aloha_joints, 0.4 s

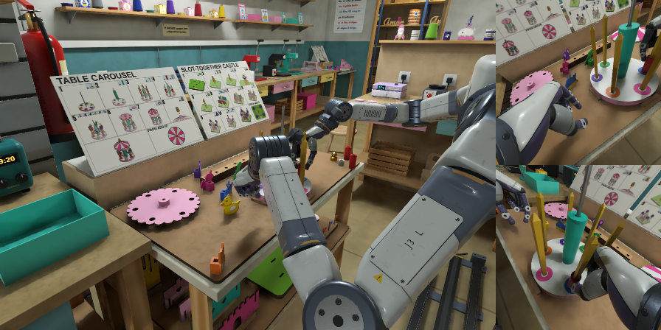R joints 57 46 -65 108 69 -53 34, 528 -71 85, -17 35 -92, 87 49 3, 8, tips 15 31 124, 15 63 125, 7 45 63, -10 42 56, -22 42 51. L joints 20 43 -18 120 54 -75 34, 504 188 88, -6 -36 -93, -98 18 0, 11, tips 15 -28 125, 15 -65 126, 6 -43 74, -10 -40 66, -22 -39 59. Torso joints 655. Base. Camera 106 754 471, 57 -72 -39, -78 -62 0
[0.357, 0.754, -0.309, 2.096, 0.936, -1.313, 0.591, 0.11, 0.015, -0.028, 0.125, 0.015, -0.065, 0.126, 0.006, -0.043, 0.074, -0.010, -0.040, 0.066, -0.022, -0.039, 0.059, 0.995, 0.801, -1.138, 1.886, 1.203, -0.918, 0.590, 0.08, 0.015, 0.031, 0.124, 0.015, 0.063, 0.125, 0.007, 0.045, 0.063, -0.010, 0.042, 0.056, -0.022, 0.042, 0.051, 0.655, 0.000, 0.000, 0.000]

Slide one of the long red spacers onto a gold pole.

[0.358, 0.754, -0.309, 2.096, 0.936, -1.313, 0.591, 0.11, 0.015, -0.028, 0.125, 0.015, -0.065, 0.126, 0.006, -0.043, 0.075, -0.010, -0.040, 0.066, -0.021, -0.039, 0.059, 0.991, 0.804, -1.136, 1.883, 1.210, -0.912, 0.582, 0.12, 0.015, 0.028, 0.124, 0.015, 0.067, 0.125, 0.007, 0.044, 0.064, -0.010, 0.042, 0.056, -0.021, 0.041, 0.052, 0.655, 0.000, 0.000, 0.000]
